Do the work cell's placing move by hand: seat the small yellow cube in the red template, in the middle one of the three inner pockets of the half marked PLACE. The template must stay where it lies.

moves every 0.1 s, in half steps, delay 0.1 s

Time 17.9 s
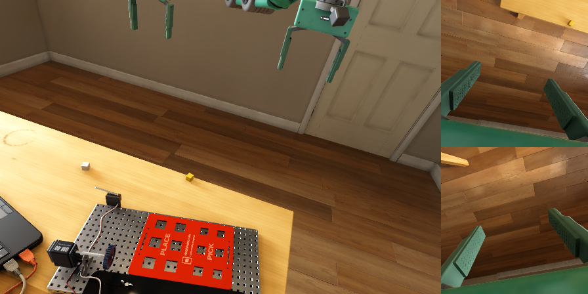C537 R455558458500600500405500531104e420531538 L557550396500600500405500531104e535523480

hold
B503500500
B512500500
B524500500
B536500500
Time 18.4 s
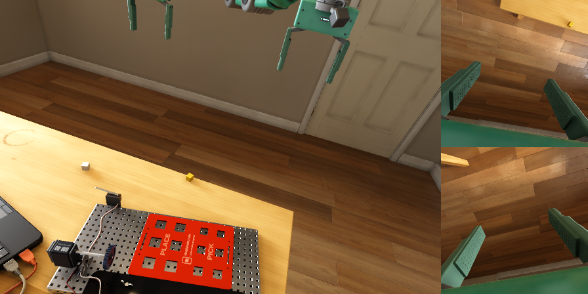C537 R455558455500600500405500531104e420531536 L556550393500600500405500531104e534523479

B546500500
B555500500
B561500500
B565500500
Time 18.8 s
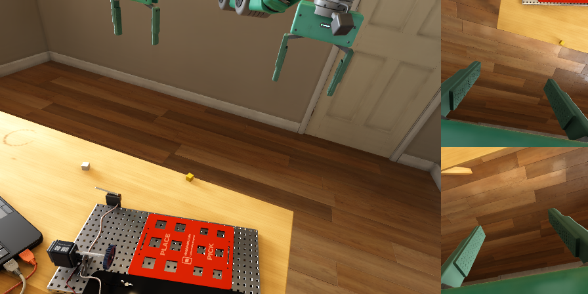C537 R448558435500600500405500531104e414531519 L550550374500600500405500531104e528523461

B568500501
B566500501
B563500500
B558500500
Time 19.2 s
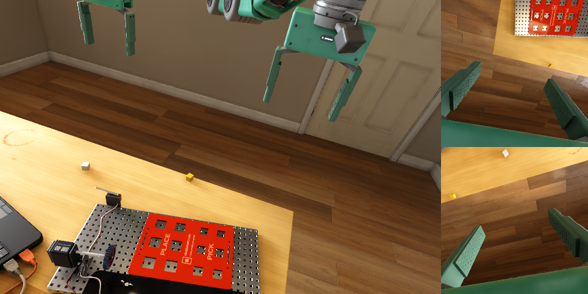C537 R439558408500600500405500531104e405531492 L541549346500600500405500531104e520523434

B551500500
B542500500
B532500500
B520500500
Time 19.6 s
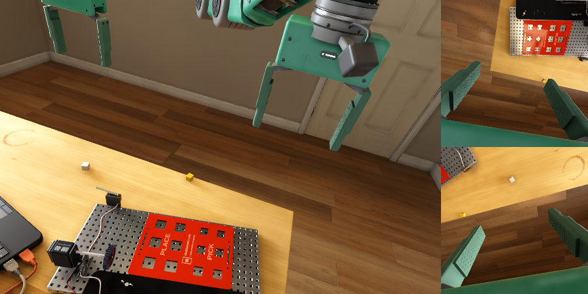C537 R433558388500600500405500531104e398531471 L534549327500600500405500531104e513523413

hold
hold
hold
L497504503500500500493 B501500500
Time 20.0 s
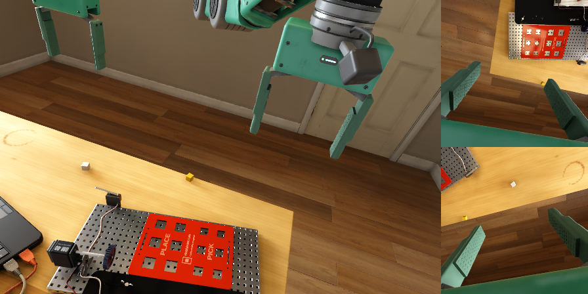C537 R432558386500600500405500531104e397531466 L534550324500600500405500531104e511522408

L494508507500500500486
L492518516500502500500
L486526525500504500479
L481536532500504500500
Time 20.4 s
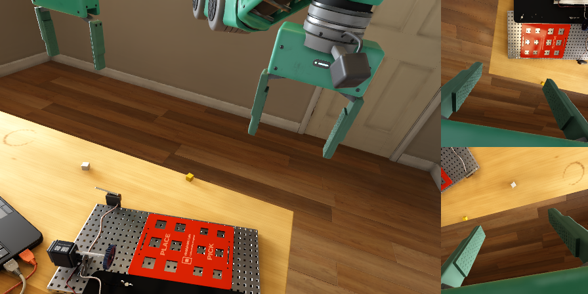C537 R432558385500600500405500531104e397531466 L532552326500600500405500532095e510524410

L474542537500504500485
L470552543500504500500
L468558550500506500491e482540557
L467562557503506501500e481536564
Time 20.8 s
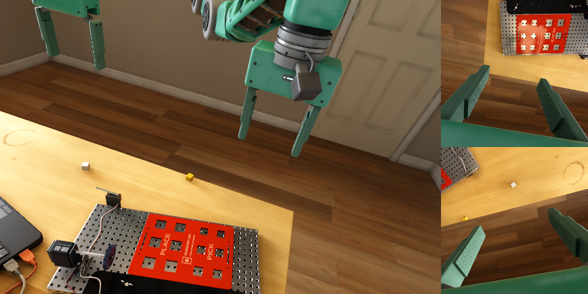C537 R432558385500600500405500531104e397531465 L527561333500600499406501535074e507532418

L467566561503508501490e480530573
L465572562500508500500
L460578562500508500490
L456578561500506500500
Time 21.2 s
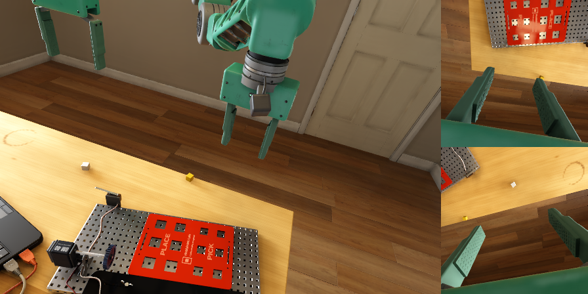C537 R432558385500600500405500531104e397531465 L520574345500600500408501539060e504539432

L456576561503506501491
L458572561503508501500
L460570560501508502490
L462570559500508500500
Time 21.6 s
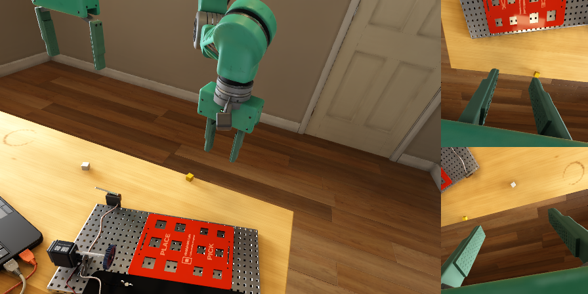C537 R432558385500600500405500531104e397531465 L512589357500600500410500544046e501547446

L462570559500506500500
L464564556500506500500e498504568
L467556552500506500500
L471550546501506502500
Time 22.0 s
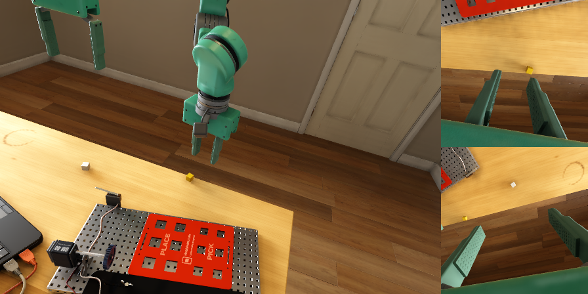C537 R432558385500600500405500531104e397531465 L504602369501600500412500548040e500551461

L475546540
L481538534500504500500
L484532528500504500500
L489524520
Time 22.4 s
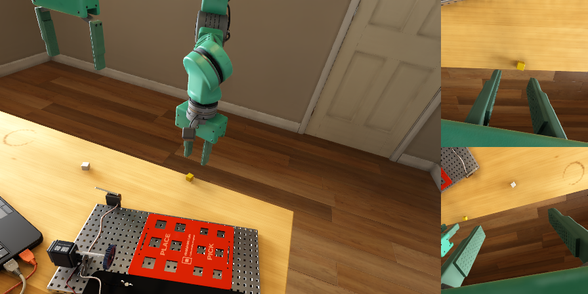C537 R432558385500600500405500531104e397531465 L500611376500600500414500551040e500551470

L494516511
hold
Le500512504
hold
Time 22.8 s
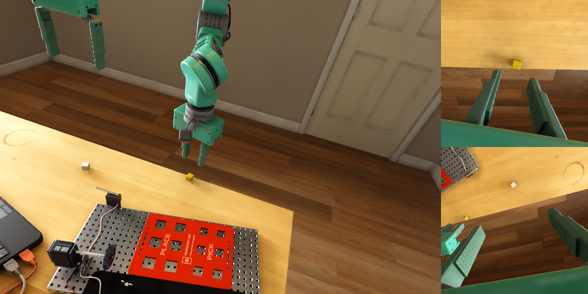C537 R432558385500600500405500531104e397531465 L499613378500600500414500551040e501551473

L500500500
hold
L498502501500500500497
L498506501
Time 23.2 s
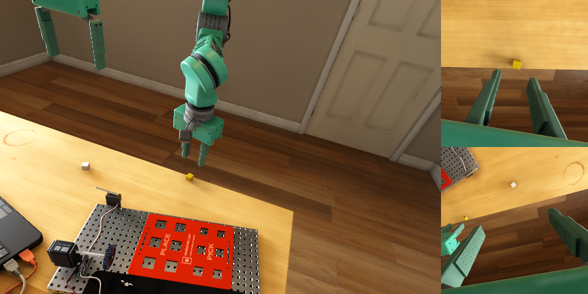C537 R432558385500600500405500531104e397531465 L499613378500600500414500551040e501552473

L497512499500500500494
L497518499
L497524499500500500493
L497530499
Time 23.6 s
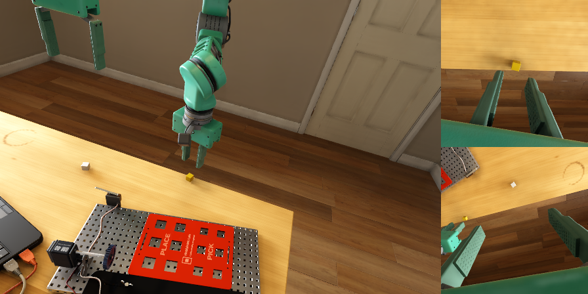C537 R432558385500600500405500531104e397531465 L498616378500600500414500551032e501552473

L498536501500500500497
L497538499
L497538499
L496536500
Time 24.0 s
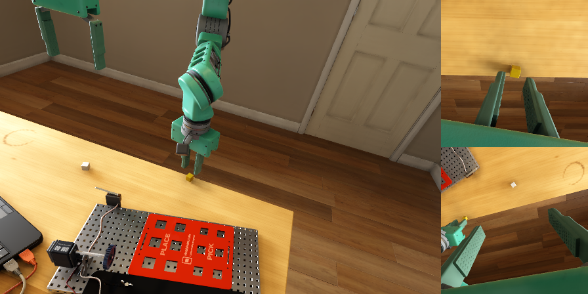C537 R432558385500600500405500531104e397531465 L498623378500600501414500551029e501553472

L496534502
L496530500
L496524500500500500497
L498518501
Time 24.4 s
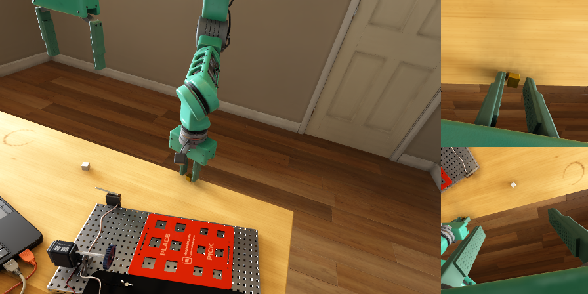C537 R432558385500600500405500531104e397531465 L497630378500600501414500551029e501555472

L497510499
hold
hold
hold
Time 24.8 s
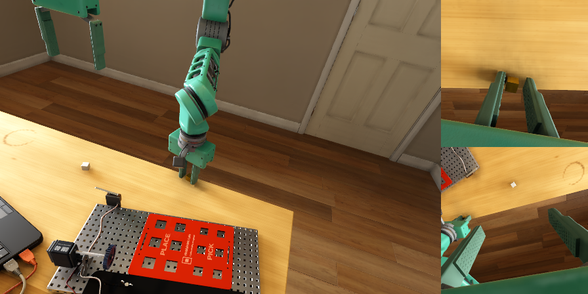C537 R432558385500600500405500531104e397531465 L497631378500600501414500551029e501555471

hold
hold
hold
hold
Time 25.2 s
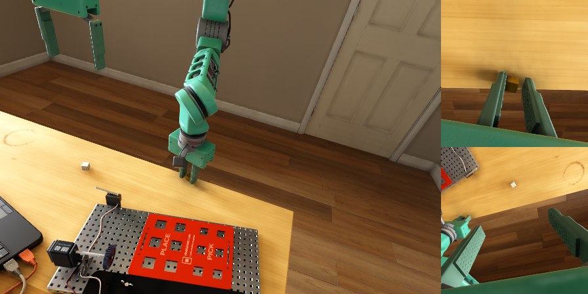C537 R432558385500600500405500531104e397531465 L497631378500600501414500551026e501555471

hold
L503500501
L504498500
L504498500
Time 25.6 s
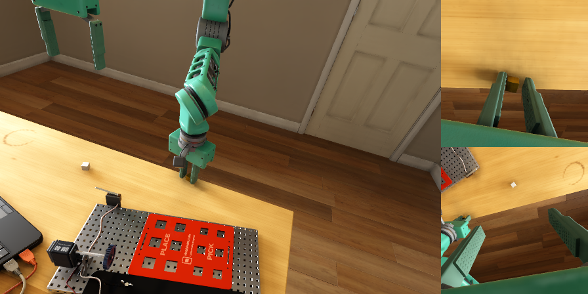C537 R432558385500600500405500531104e397531465 L497631378500600501414500551026e501555471

L504498500
hold
hold
hold
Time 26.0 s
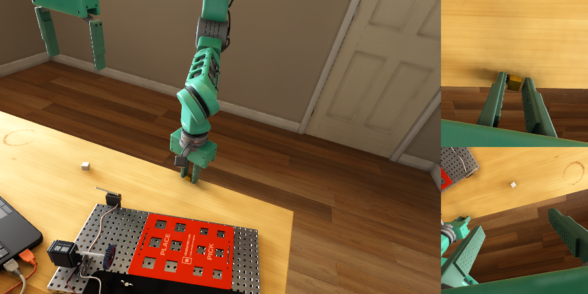C537 R432558385500600500405500531104e397531465 L497631378500600501414500551026e501555472

L502500499500500500484
hold
L500500500
hold
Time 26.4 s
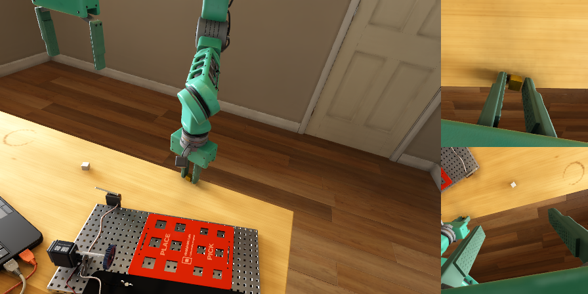C537 R432558385500600500405500531104e397531465 L498631378500600501414500551023e501555472

hold
hold
hold
L500500500500500500494
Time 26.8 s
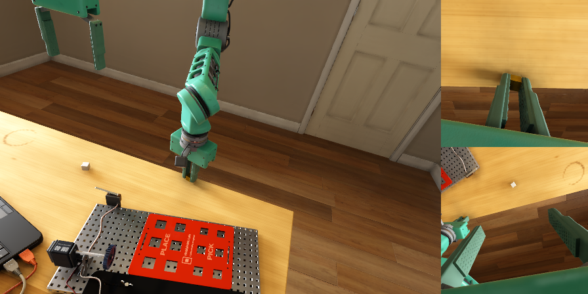C537 R432558385500600500405500531104e397531465 L498631378500600501414500551015e501555472

hold
hold
hold
hold
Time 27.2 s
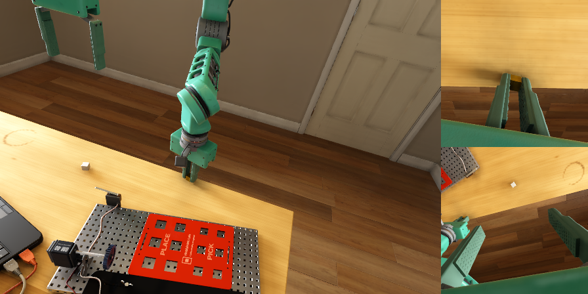C537 R432558385500600500405500531104e397531465 L498631378500600501414500551015e501555472

hold
L500496500
L502492499
L501486497
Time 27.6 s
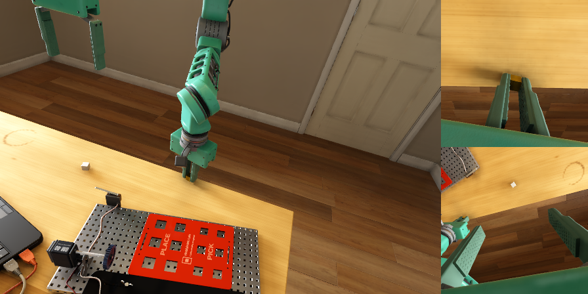C537 R432558385500600500405500531104e397531465 L498631378500600501414500551015e501555472

L500480496
L501472491500498500500
L502466484500496500500
L502464478500494500500
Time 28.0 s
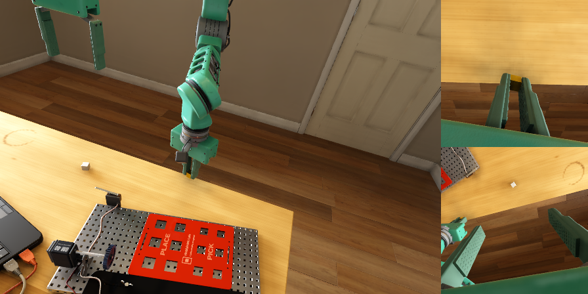C537 R432558385500600500405500531104e397531465 L498626377500600500414500551015e501555471

L499464470500492500500
L497466462500490500500
L496468454500488500500
L496470443500486500500
